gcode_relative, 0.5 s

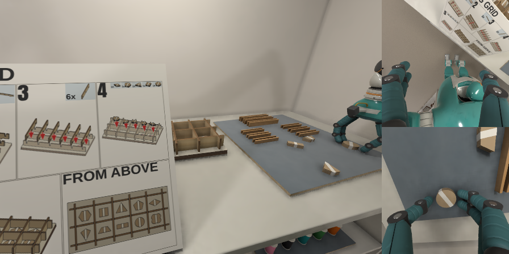R 51 -723 26, 0 0 -100, 82 -57 0, 45, tips 0 -32 146, 12 30 147, -12 30 147. L 338 154 454, 0 0 -100, 0 -100 0, 126, tips 0 75 145, 12 -74 147, -12 -74 147. Base. Head -46 25. Camera 171 -66 264, 63 -65 -42, -72 -70 0

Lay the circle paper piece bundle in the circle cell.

T1 G91 G1 X1.0 Y1.2 Z-1.6 A0.0 B0.0 C0.0 S34.1
T1 M100 (thumb) 0.0 5.3 0.0
T1 M100 (index) 0.0 -5.1 0.0
T1 M100 (middle) 0.0 -5.6 0.0
